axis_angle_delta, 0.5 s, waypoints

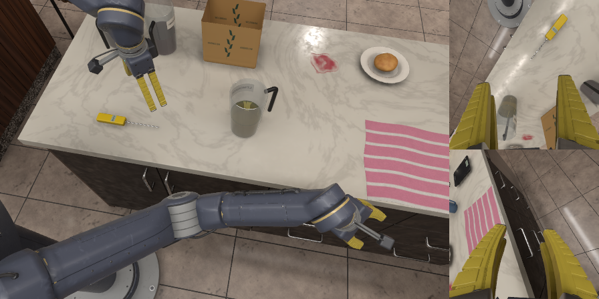R 748 -597 139, 49 -43 -76, -86 -13 -49, 67. L 545 40 256, 0 0 -100, 15 99 0, 110. Camera 347 -480 922, 32 33 -89, 75 -66 2

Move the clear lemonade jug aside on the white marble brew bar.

right position: 8.2 -0.5 -3.6; rotation: -0.76 0.08 0.65 34.1; gripper: 6.3
left position: 0.0 0.0 0.0
